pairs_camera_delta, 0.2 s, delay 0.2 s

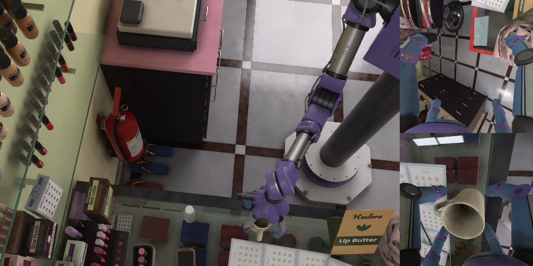R 218 306 1491, -10 57 82, 77 -48 42, 111, tips 0 -65 179, 66 0 179, 0 66 179, -65 -1 178. L 846 266 1068, -16 83 54, -71 -48 52, 195, tips 0 110 179, 110 0 179, 0 -110 179, -110 0 179. Camera 1555, 2 -38 -92

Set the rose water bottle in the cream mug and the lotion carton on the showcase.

R: position x=-24 y=-35 z=-50 rotation rx=-1.1 ry=+1.7 rz=+4.1 grip=-1 thumb thumb_x=+0 thumb_y=+2 thumb_z=+0 index index_x=-3 index_y=+0 index_z=+0 middle middle_x=+0 middle_y=-3 middle_z=+0 ring ring_x=+2 ring_y=+1 ring_z=+0
